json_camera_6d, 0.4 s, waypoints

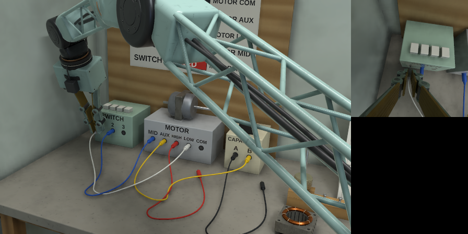R -253 28 1303, 11 78 61, 92 16 -36, 11. Camera 545, 3 -94 -34
{"arm": {"position": [-0.253, 0.028, 1.303], "rotation": [0.380, -0.603, 0.701, 0.919, 0.157, -0.363], "gripper": 0.011}}

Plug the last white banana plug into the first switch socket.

{"arm": {"position": [-0.248, 0.025, 1.316], "rotation": [0.369, -0.607, 0.704, 0.923, 0.153, -0.352], "gripper": 0.000}}
